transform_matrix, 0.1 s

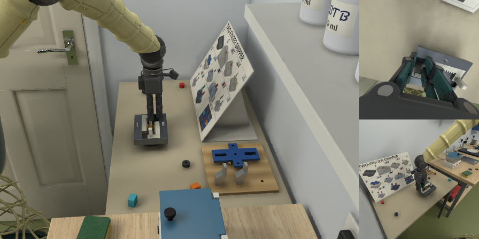R 690 52 27, 0 1 -100, -10 -99 -1, 22. Camera 578 -1078 774, 14 81 -57, 98 -18 0
matrix: 0.995 -0.101 0.002 0.690 -0.101 -0.995 0.011 0.052 0.001 -0.011 -1.000 0.027; gripper: 0.022

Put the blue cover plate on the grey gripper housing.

matrix: 0.995 -0.101 0.002 0.690 -0.101 -0.995 0.010 0.052 0.001 -0.010 -1.000 0.037
